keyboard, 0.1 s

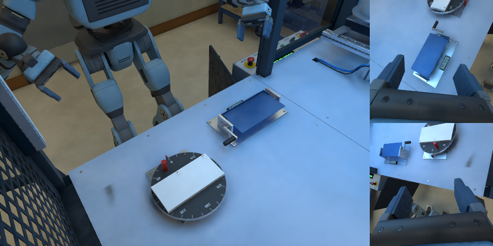R -382 479 626, 72 67 -21, -53 31 -79, 79. L 225 499 908, -20 64 -74, -78 35 52, 93. Camera 1670, -4 73 69, 100 5 0

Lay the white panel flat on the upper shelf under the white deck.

R> d8 r1 s4 i1 j1 x40 L> a9 r1 s7 i2 q1 j3 x40
